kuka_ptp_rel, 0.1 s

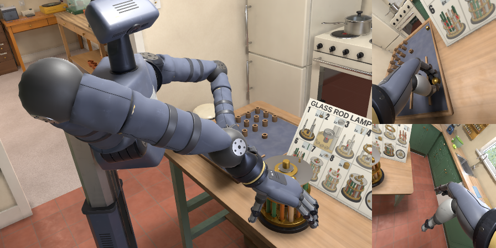R joints 7 136 -21 132 89 -23 47, 413 -372 340, 0 0 -100, 100 0 0, 96, tips 15 -12 123, 21 106 124, 4 106 125, -13 107 122, -28 104 102. L joints 68 39 -117 115 -151 92 -39, 416 213 23, 0 0 -100, -69 -73 0, 14, tips 15 -32 124, 24 -60 126, 7 -62 125, -10 -41 61, -21 -39 55. Torso joints 775. Base. Camera 287 -917 892, -8 87 -49, 99 3 -11

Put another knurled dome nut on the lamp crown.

L: GRIP(0.6)
L: SET_thumb({thumb_x 0.7, thumb_y -1.1, thumb_z 0.1})
L: SET_ring({ring_x 0.0, ring_y 0.0, ring_z -1.0})
L: SET_little({little_x -0.5, little_y 0.2, little_z -1.4})
